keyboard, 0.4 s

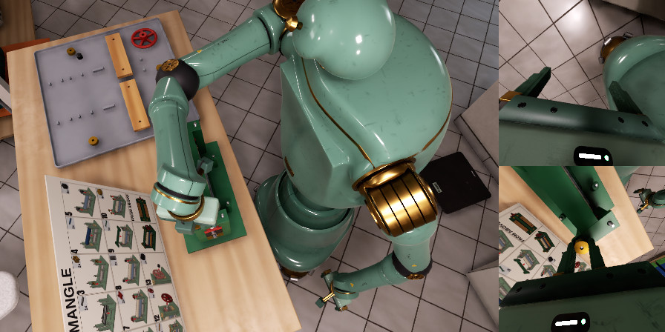R -113 729 198, 0 100 0, 99 0 -14, 24. L 311 1342 102, -1 100 -1, -35 1 94, 110. Base. Camera 1765, 1 91 42, 100 -1 0

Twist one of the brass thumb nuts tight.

R> f1 e49 x24
